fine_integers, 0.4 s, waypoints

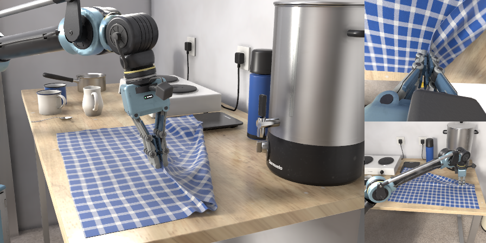R 1192 -198 968, 19 2 -98, 72 68 15, 2. Camera 1556 -955 1273, -36 89 -26, 93 38 0
119198,-19826,96803,11919,27209,1370,233

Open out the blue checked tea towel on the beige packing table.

117425,-20921,91756,11492,29058,133,0
